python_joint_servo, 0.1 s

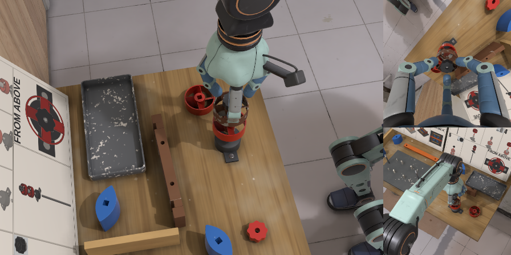R joints -4 21 80 -1 69 -11, 522 33 1010, 0 0 -100, 97 25 0, 40, tips 0 -29 147, 24 14 147, -24 14 147. Torso joints 205. Base. Camera 681 464 1684, -10 -50 -86, -97 22 -1
arm.servo_j([-0.063, 0.359, 1.403, -0.012, 1.202, -0.191])
arm.gripper.move(0.040)
arm.move_thumb(0.000, -0.029, 0.147)
arm.move_index(0.024, 0.014, 0.147)
arm.move_middle(-0.024, 0.014, 0.147)
torso.move(0.205)
base.move(0.000, 0.000, 0.000)

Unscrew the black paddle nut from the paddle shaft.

arm.servo_j([-0.063, 0.364, 1.415, -0.012, 1.183, -0.191])
arm.gripper.move(0.041)
arm.move_index(0.025, 0.014, 0.147)
arm.move_middle(-0.025, 0.014, 0.147)
